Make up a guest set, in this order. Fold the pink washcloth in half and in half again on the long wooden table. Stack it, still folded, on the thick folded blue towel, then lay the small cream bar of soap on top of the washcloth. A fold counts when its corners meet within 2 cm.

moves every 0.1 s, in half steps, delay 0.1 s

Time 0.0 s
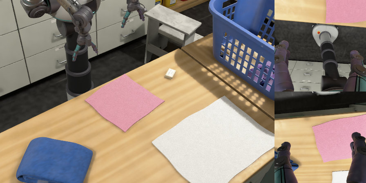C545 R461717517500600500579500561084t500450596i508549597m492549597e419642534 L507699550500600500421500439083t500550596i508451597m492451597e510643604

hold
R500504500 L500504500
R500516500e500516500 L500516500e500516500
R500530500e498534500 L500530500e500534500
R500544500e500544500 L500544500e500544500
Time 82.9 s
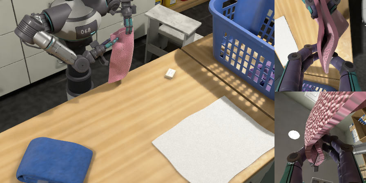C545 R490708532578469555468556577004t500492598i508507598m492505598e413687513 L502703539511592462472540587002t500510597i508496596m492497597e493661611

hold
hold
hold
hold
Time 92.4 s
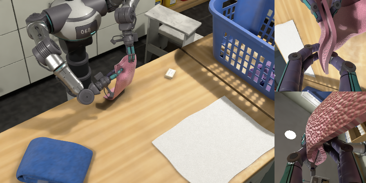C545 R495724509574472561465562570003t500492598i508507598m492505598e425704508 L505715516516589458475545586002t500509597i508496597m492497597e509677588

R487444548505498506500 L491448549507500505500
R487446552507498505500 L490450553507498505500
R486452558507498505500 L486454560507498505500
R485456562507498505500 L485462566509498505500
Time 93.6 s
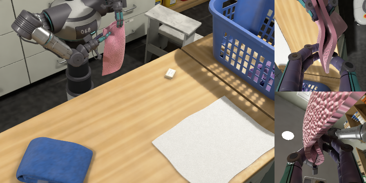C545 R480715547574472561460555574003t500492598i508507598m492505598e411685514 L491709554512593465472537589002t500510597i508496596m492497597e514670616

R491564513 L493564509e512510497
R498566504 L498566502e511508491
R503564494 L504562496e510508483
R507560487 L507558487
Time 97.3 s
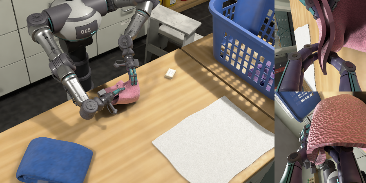C545 R498747499570508570466591523003t500493598i508508599m492505598e438731514 L509745508522555419481584552002t500509597i508495597m492497597e521693586

hold
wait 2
R502498500485502496500e484454482 L490506521506488499500
R500498504473504493500 L480514540512478499500
R495498513467506494500 L473518547512478497500
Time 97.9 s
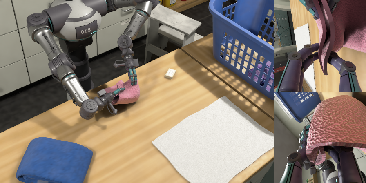C545 R498747499571511569468593517003t500493598i508509599m492505598e435723511 L508746511526557422478582553002t500509597i508494598m492497597e519691585

R494498515465506494500 L475522545508484497500
R494496517465504494500 L476526539504492500500
R490498517465502494500 L478530535
R485498526469502493500 L479532530
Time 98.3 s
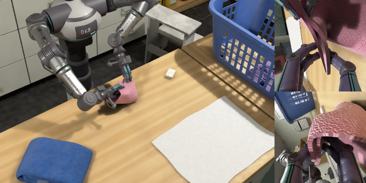C545 R497748503574524563473596495003t500493598i508509599m492505598e429709509 L503751519534560427474580554004t500509597i508490599m492497597e518692583

R482500534475502495500 L482532522
R480502536486502498500 L487532511
R480506534 L488530503
R484512522 L490528497504500500500
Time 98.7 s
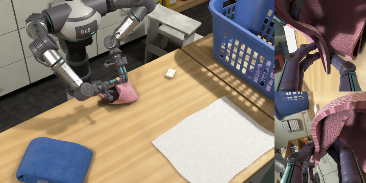C545 R493749510575531558475595481003t500493598i508510599m492505598e422702508 L500757522534560427474580553005t500510597i508490598m492497597e518696580

R489516509 L491524495
R492518501 L493522495
R494514499 L495520494
R496508498 L496514496
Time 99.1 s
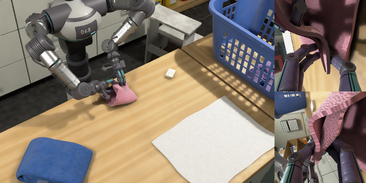C545 R491753512575531558475595481003t500494598i508510599m492505598e421704507 L498761522535560428474580554004t500510597i508492596m492497597e517699578

hold
hold
L500504498
R500496500 L500502498
R498488502 L502490502
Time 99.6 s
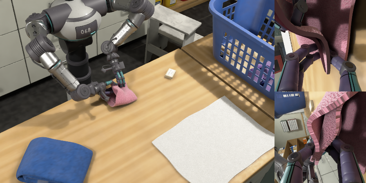C545 R490754512575531558475595481003t500494598i508510599m492505598e421704507 L498761521535560428474580554004t500510597i508492596m492497597e516699577

R499484506 L503478508
R499488512 L502482516
R498494516 L502492522
R500496516e500488504 L500502520
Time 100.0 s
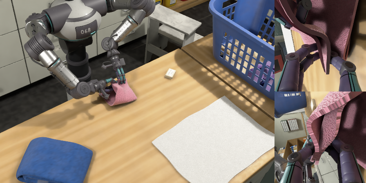C545 R490752514575531558475595481003t500494598i508509599m492505598e420702508 L498758524534560428474580554004t500510597i508493597m492497597e518696580

R500498514 L496510517
R497502512 L493516509
R495504509 L492518499
R494504503 L491516495
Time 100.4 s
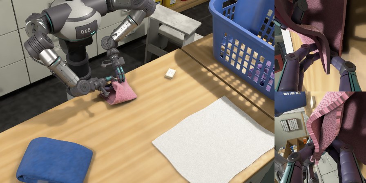C545 R489753517575531558475595481003t500493598i508510599m492505598e420701508 L497760526535560428474580554004t500510597i508492597m492497597e517697579

R496504498 L493516495
L496512496
hold
hold
